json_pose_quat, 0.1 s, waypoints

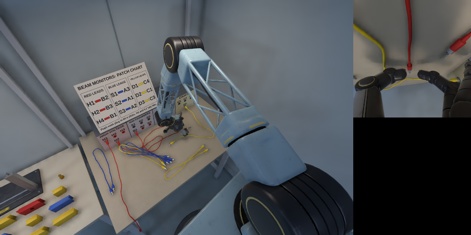R 665 -290 26, -5 -62 -78, 96 -26 14, 24, tips 0 -25 158, 30 125 157, 0 23 160, -30 119 162. Camera 142 217 952, 51 -42 -75, -64 -77 0
{"arm": {"position": [0.665, -0.290, 0.026], "rotation": [0.247, 0.764, 0.556, -0.216], "gripper": 0.024, "thumb": [0.000, -0.025, 0.158], "index": [0.030, 0.125, 0.157], "middle": [0.000, 0.023, 0.160], "ring": [-0.030, 0.119, 0.162]}}

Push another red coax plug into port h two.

{"arm": {"position": [0.665, -0.292, 0.009], "rotation": [0.257, 0.760, 0.554, -0.223], "ring": [-0.030, 0.124, 0.157]}}
